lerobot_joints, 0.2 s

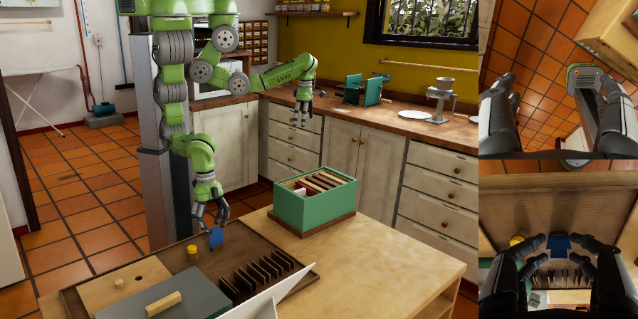R joints 40 -25 12 118 41 -116 -62, 293 -368 88, 15 -9 -98, 50 87 0, 36, tips 19 -26 147, 18 26 146, -18 26 146, -18 -26 146. L joints 27 -39 96 55 59 -147 122, 394 354 256, 0 0 -100, 0 -100 0, 126, tips 18 74 147, 18 -74 147, -18 -74 147, -18 74 147. Torso joints 832. Base. Camera 787 -1255 725, -38 85 -38, 92 40 -1
{"right_j1.pos": 40.3, "right_j2.pos": -25.5, "right_j3.pos": 12.5, "right_j4.pos": 117.5, "right_j5.pos": 40.6, "right_j6.pos": -116.2, "right_j7.pos": -61.5, "right_grip.pos": 29, "right_thumb_x.pos": 18.7, "right_thumb_y.pos": -26.4, "right_thumb_z.pos": 146.6, "right_index_x.pos": 18.4, "right_index_y.pos": 25.7, "right_index_z.pos": 146.1, "right_middle_x.pos": -18.4, "right_middle_y.pos": 25.8, "right_middle_z.pos": 146.1, "right_ring_x.pos": -18.4, "right_ring_y.pos": -25.8, "right_ring_z.pos": 146.2, "left_j1.pos": 26.5, "left_j2.pos": -39.3, "left_j3.pos": 96.3, "left_j4.pos": 55.1, "left_j5.pos": 59.0, "left_j6.pos": -146.5, "left_j7.pos": 122.4, "left_grip.pos": 100, "left_thumb_x.pos": 18.4, "left_thumb_y.pos": 74.0, "left_thumb_z.pos": 146.6, "left_index_x.pos": 18.4, "left_index_y.pos": -74.1, "left_index_z.pos": 146.5, "left_middle_x.pos": -18.4, "left_middle_y.pos": -74.1, "left_middle_z.pos": 146.5, "left_ring_x.pos": -18.4, "left_ring_y.pos": 74.1, "left_ring_z.pos": 146.5, "t1.pos": 831.9, "forward.pos": 0.0, "left.pos": 0.0, "turn_left.pos": 0.0}

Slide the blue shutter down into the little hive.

{"right_j1.pos": 40.3, "right_j2.pos": -25.4, "right_j3.pos": 12.2, "right_j4.pos": 117.3, "right_j5.pos": 40.1, "right_j6.pos": -115.6, "right_j7.pos": -61.8, "right_grip.pos": 30, "right_thumb_x.pos": 18.7, "right_thumb_y.pos": -26.6, "right_thumb_z.pos": 146.8, "right_index_x.pos": 18.4, "right_index_y.pos": 26.6, "right_index_z.pos": 146.4, "right_middle_x.pos": -18.4, "right_middle_y.pos": 26.7, "right_middle_z.pos": 146.4, "right_ring_x.pos": -18.4, "right_ring_y.pos": -26.6, "right_ring_z.pos": 146.4, "left_j1.pos": 26.5, "left_j2.pos": -39.3, "left_j3.pos": 96.3, "left_j4.pos": 55.1, "left_j5.pos": 59.0, "left_j6.pos": -146.5, "left_j7.pos": 122.4, "left_grip.pos": 100, "left_thumb_x.pos": 18.4, "left_thumb_y.pos": 74.0, "left_thumb_z.pos": 146.6, "left_index_x.pos": 18.4, "left_index_y.pos": -74.1, "left_index_z.pos": 146.5, "left_middle_x.pos": -18.4, "left_middle_y.pos": -74.1, "left_middle_z.pos": 146.5, "left_ring_x.pos": -18.4, "left_ring_y.pos": 74.1, "left_ring_z.pos": 146.5, "t1.pos": 831.9, "forward.pos": -0.2, "left.pos": 0.0, "turn_left.pos": 0.0}
